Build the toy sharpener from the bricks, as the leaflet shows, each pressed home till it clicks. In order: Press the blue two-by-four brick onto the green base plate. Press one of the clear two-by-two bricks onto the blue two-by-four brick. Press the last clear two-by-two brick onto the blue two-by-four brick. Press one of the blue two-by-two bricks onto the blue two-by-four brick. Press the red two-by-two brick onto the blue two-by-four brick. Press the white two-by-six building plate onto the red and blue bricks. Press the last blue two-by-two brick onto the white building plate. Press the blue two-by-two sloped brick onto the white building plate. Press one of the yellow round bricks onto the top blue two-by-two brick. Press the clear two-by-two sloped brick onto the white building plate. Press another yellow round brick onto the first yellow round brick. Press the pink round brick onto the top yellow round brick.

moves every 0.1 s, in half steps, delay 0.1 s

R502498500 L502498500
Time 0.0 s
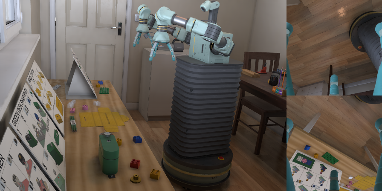C516 R502572820500600500536500407142t500418647i571541647m429541647e517533886 L529573695500600500464500593142t500582647i571459647m429459647e595530675

B500498501
B500495505
R502498502 B499489510
B499483515
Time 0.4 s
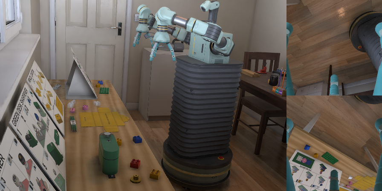C516 R501572820500600500537500407142t500418647i571541647m429541647e516533886 L530573695500600500463500593142t500582647i571459647m429459647e595530676

B499477520
B499472524
B499466529
B499461534
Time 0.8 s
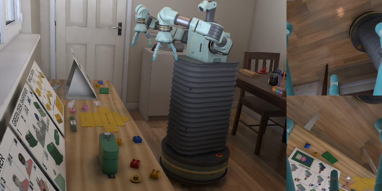C516 R497572822500600500543500410142t500418647i571541647m429541647e508533888 L534573699500600500457500590142t500582647i571459647m429459647e600530683

B500457538
B500453541
B499448545
B499444549
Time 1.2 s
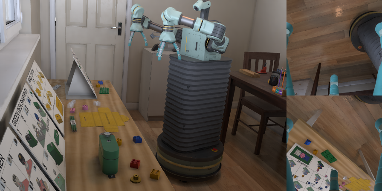C516 R489572824500600500553500415142t500418647i571541647m429541647e493533891 L539573706500600500447500585142t500582647i571459647m429459647e607530698

B500440553
B500437555
B500434558
B500432560
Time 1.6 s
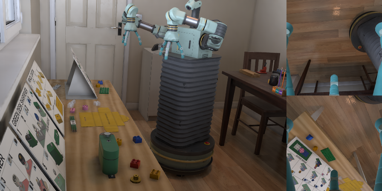C516 R478572826500600500566500425142t500418647i571541647m429541647e472533893 L546573718500600500434500575142t500582647i571459647m429459647e614530719

B500430562
B500428563
B500426564
B500425565
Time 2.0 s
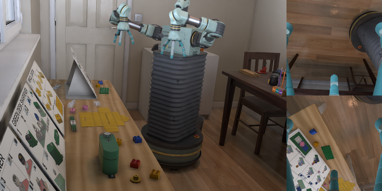C516 R464572826500600500579500439142t500418647i571541647m429541647e446533891 L552573733500600500421500561142t500582647i571459647m429459647e618530746

B501425565
B501426565
B501426565
B500427564
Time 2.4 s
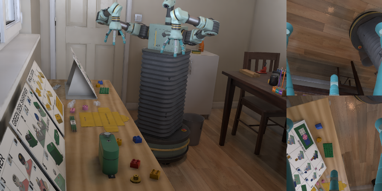C516 R450572823500600500589500455142t500418647i571541647m429541647e420533883 L554573749500600500411500545142t500582647i571459647m429459647e617530775

B500428563
B500430561
B500432559
B500435557
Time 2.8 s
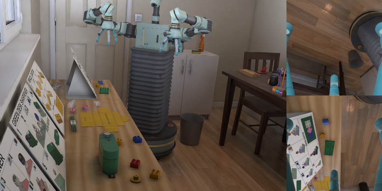C516 R437572818500600500596500473142t500418647i571541647m429541647e397533871 L554573764500600500404500527142t500582647i571459647m429459647e610530802

B500438555
B500441552
B500445548
B499449544
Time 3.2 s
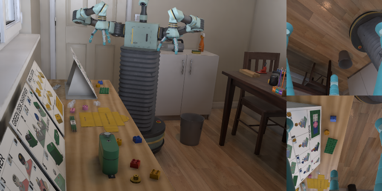C516 R428572811500600500599500489142t500418647i571541647m429541647e379533857 L551573777500600500401500511142t500582647i571459647m429459647e601530824

B499454540
B499458537
L504498503 B499463533
B499468528
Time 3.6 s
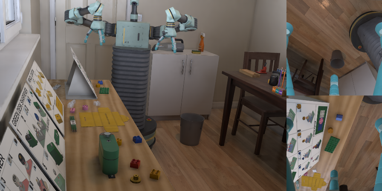C516 R421572806500600500600500500142t500418647i571541647m429541647e366533845 L548573787500600500400500500142t500582647i571459647m429459647e591530839

B500474523
B500479518
B499484514
B499490509
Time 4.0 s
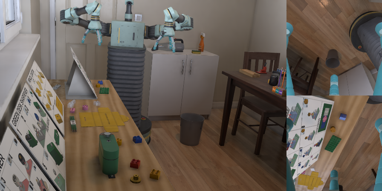C516 R418572802500600500600500507142t500418647i571541647m429541647e360533837 L545573791500600500400500493142t500582647i571459647m429459647e585530848

hold
hold
hold
hold
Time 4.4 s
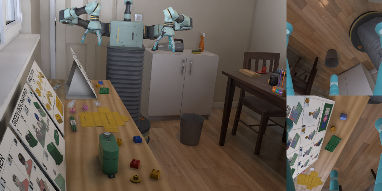C516 R418572802500600500600500508142t500418647i571541647m429541647e359533835 L545573792500600500400500492142t500582647i571459647m429459647e583530850

hold
hold
R493496503500492500500t500507500i494496500m506496500
R489494502500484500500t500512500i490494500m510494500
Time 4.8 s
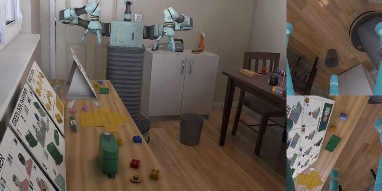C516 R417572802500600500600500508142t500419647i570541647m430541647e359533835 L545573792500600500400500492142t500582647i571459647m429459647e583530850

R479494502500470500500t500511500i490495500m510495500
R471494501500462500500t500509499i491495499m509495499
R465492501500454500500t500506500i491495500m509495500
R463490501500452500500t500505500i491494500m509494500
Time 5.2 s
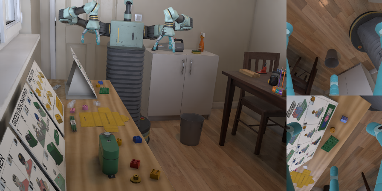C516 R414571802500600500597500525116t500433647i557533647m443533647e357532837 L545573792500600500400500492142t500582647i571459647m429459647e583530850

R465492501500452500500t500505500i490494500m510494500
R467492502498452500500t500507500i490494500m510494500
R467494502498452500500t500508500i490495500m510495500
R467492504500452500500t500508500i490494500m510494500
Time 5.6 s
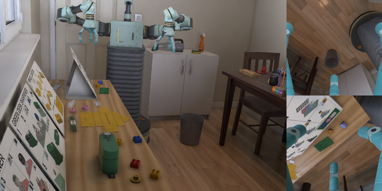C516 R408570801500600500586500551093t500440647i545526647m455526647e354531841 L545573792500600500400500492142t500582647i571459647m429459647e583530850

R465492503500452500500t500508500i491495500m509495500
R465492503500452500500t500508500i496497500m504497500
R463492501500452500500t500508500i496498500m504498500
R464492499500452500500t500503500i499499500m501499500
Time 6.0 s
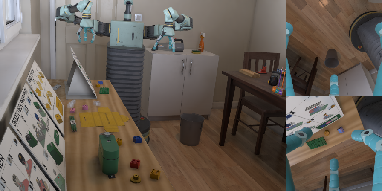C516 R402570802500600500568500573073t500451647i537521647m463521647e350530845 L545573792500600500400500492142t500582647i571459647m429459647e583530850

R464492499500452502500t500508499i487493497m513493497
R465492501500452502500t500503500i499500500m501500500
R465492501498454500500t500505500
R465492501500454500500i505503501m495503501
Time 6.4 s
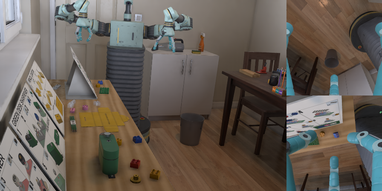C516 R396569801500600500546500589060t500457646i531518646m469518646e348528848 L545573792500600500400500492142t500582647i571459647m429459647e583530850

R467492502500452500500
R467492502500452500500t500501500
R467492502498452500500
R467494504498452500500
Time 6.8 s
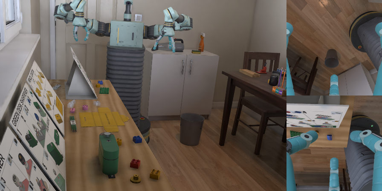C516 R390568801500600500520500598064t500460647i534520647m466520647e346527852 L545573792500600500400500492142t500582647i571459647m429459647e583530850

R467494504500452500500
R467492502500452502500
R467492500500452502500
R470492498500452500500
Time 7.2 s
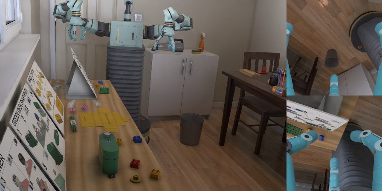C516 R385567801500600500492500600064t500460647i534520647m466520647e343527855 L545573792500600500400500492142t500582647i571459647m429459647e583530850

R470496496500452500500
R471496494500452500500
R471498492500452500500
R471496490498452500500
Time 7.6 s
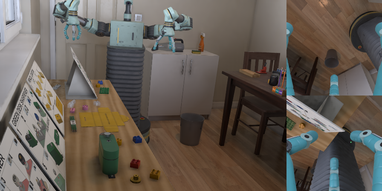C516 R379567800500600500464500593064t500460647i534520647m466520647e342526857 L545573792500600500400500492142t500582647i571459647m429459647e583530850

R471498490498452500500
R469498490500452502500
R470498488500452502500
R472498486500452502500
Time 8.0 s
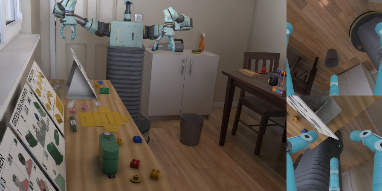C516 R374567798500600500440500580064t500460647i534520647m466520647e342525858 L545573792500600500400500492142t500582647i571459647m429459647e583530850

R472498486500452500500
R472498488500452500500
R472498488500452500500
R471500490500452500500
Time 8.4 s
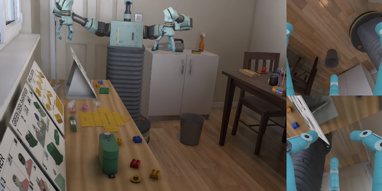C516 R369567795500600500420500560064t500460647i534520647m466520647e342524858 L545573792500600500400500492142t500582647i571459647m429459647e583530850

R472500488500452500500
R472500488498452500500
R472498486498452500500
R472496486498452502500
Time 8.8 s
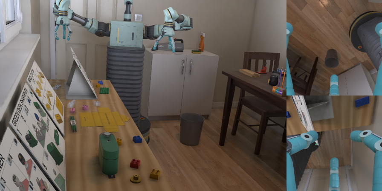C516 R364567792501600500406500535064t500460647i534520647m466520647e343524858 L545573792500600500400500492142t500582647i571459647m429459647e583530850

R472496488500452502500
R473498491500452502500
R473498491500452500500
R473498491500452500500
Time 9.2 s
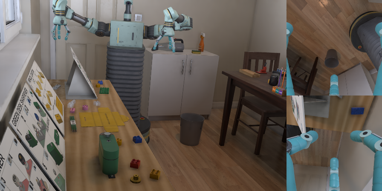C516 R359567790500600500400500508064t500460647i534520647m466520647e343523858 L545573792500600500400500492142t500582647i571459647m429459647e583530850

R471498490500452500500
R471498490500452500500
R472498488500452500500
R474498489500454500500
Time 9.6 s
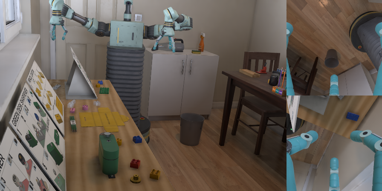C516 R355568788500600500402500480064t500460647i534520647m466520647e344522857 L545573792500600500400500492142t500582647i571459647m429459647e583530850

R480498490500460502500
R485498493498470502500
R490498498498482502500
R496498501500490500500
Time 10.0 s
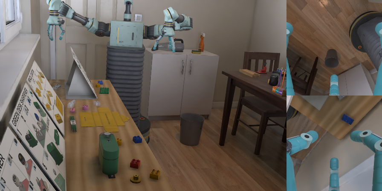C516 R351568786500600500409500459064t500460647i534520647m466520647e345522855 L545573792500600500400500492142t500582647i571459647m429459647e583530850

hold
hold
hold
hold
hold
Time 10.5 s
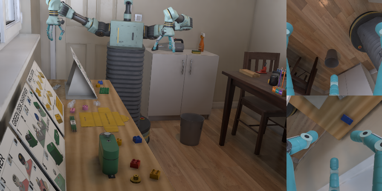C516 R350568786500600500410500456064t500460647i534520647m466520647e346522855 L545573792500600500400500492142t500582647i571459647m429459647e583530850

hold
R503494505
R503492505
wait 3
R502510500498502502500
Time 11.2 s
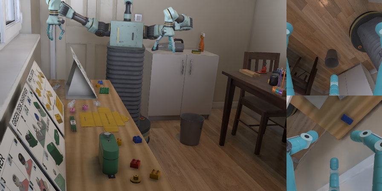C516 R351567786500600500410500456064t500460647i534520647m466520647e346521855 L545573792500600500400500492142t500582647i571459647m429459647e583530850

R502524498
R501544496497502504500
R499560496497500506500
R497582495497500507500
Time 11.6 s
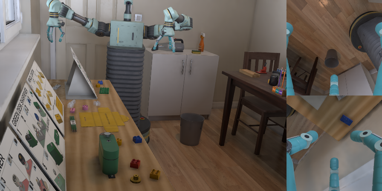C516 R351572785499600499410498457064t500460647i535520647m466520647e344523855 L545573792500600500400500492142t500582647i571459647m429459647e583530850

R497596495497502507500
R498606491497502507500
R498608489494502509500
R494608489494502509500
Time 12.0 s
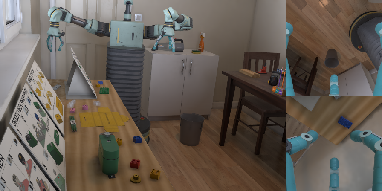C516 R350589783494600498409494458064t500460647i535520647m466520647e342531855 L545573792500600500400500492142t500582647i571459647m429459647e583530850

R492608490495502507500
R487608493497502506500
R483608495497500504500
R479606494497500504500
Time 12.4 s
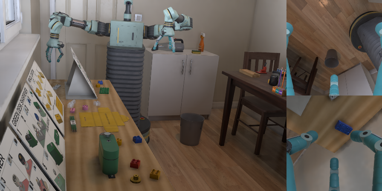C516 R348608781490599496409489459064t500460647i535520647m466520647e340540853 L545573792500600500400500492142t500582647i571459647m429459647e583530850

R477602493
R477594493
R478582496
R484566499
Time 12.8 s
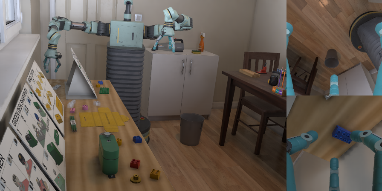C516 R344625780489599495409488459064t500460647i535520647m465520647e340548851 L545573792500600500400500492142t500582647i571459647m429459647e583530850

R490548500
R496528499
hold
hold
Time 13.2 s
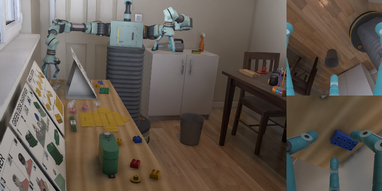C516 R342634779489599495410487459064t500460647i535520647m465520647e341553850 L545573792500600500400500492142t500582647i571459647m429459647e583530850

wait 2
R499500504
R495504503
R491512504
R487518506
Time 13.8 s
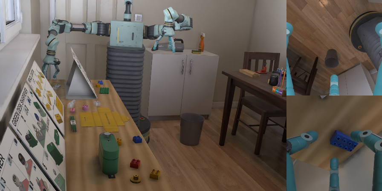C516 R342634779489599494410487459064t500460647i535520647m465520647e341554850 L545573792500600500400500492142t500582647i571459647m429459647e583530850

R485526505
R485530505
R487530506
R487528504500500500500
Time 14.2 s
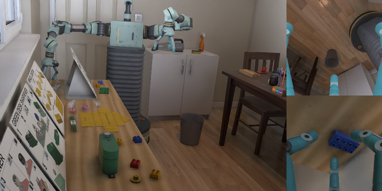C516 R339639780489599495410487459064t500460647i535520647m465520647e341556850 L545573792500600500400500492142t500582647i571459647m429459647e583530850

R489522502
R494516499
R498508500
hold
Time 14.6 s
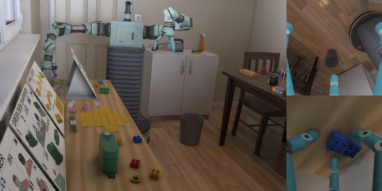C516 R337643780489599495410488459064t500460647i535520647m465520647e341558849 L545573792500600500400500492142t500582647i571459647m429459647e583530850

R500498500500500500500
R500496502
hold
R502496502
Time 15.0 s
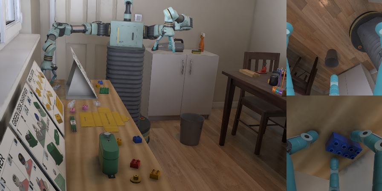C516 R337644779489599495410488459064t500460647i535520647m465520647e342559848 L545573792500600500400500492142t500582647i571459647m429459647e583530850

R502498500
R504498499
R504500499
R504502499
R502502498
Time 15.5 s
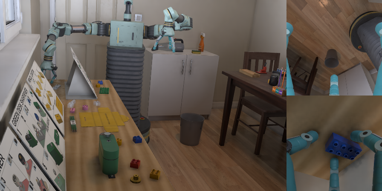C516 R337644779489599495409488459063t500460646i535520647m465520647e342559848 L545573792500600500400500492142t500582647i571459647m429459647e583530850

hold
hold
hold
Rt500504501i496498500m504498500
R502502502t500504500i496497500m504497500
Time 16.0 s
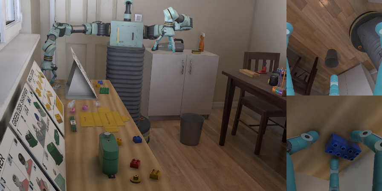C516 R337644779489599495409488459063t500461646i534520647m466520647e342559847 L545573792500600500400500492142t500582647i571459647m429459647e583530850

R502504502t500505500i496497500m504497500
R500504502t500505500i496497500m504497500
Rt500505500i495498500m505498500
Rt500505500i495498500m505498500
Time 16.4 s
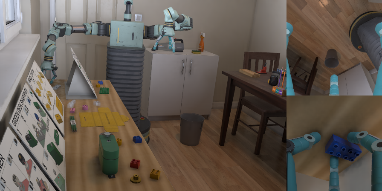C516 R338644779490599495409488459052t500466646i529517647m471517647e342559847 L545573792500600500400500492142t500582647i571459647m429459647e583530850

Rt500505500i495498500m505498500
Rt500505500i496497500m504497500
Rt500504500i496497500m504497500
Rt500504500i496497500m504497500
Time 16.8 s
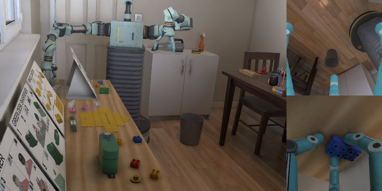C516 R338644779489599495409488459040t500471646i524514647m476514647e342559847 L545573792500600500400500492142t500582647i571459647m429459647e583530850

Rt500504500i495497500m505497500
Rt500504501i499500500m501500500
Rt500504500i500501499m500501499
Rt500505500i500501499m500501499
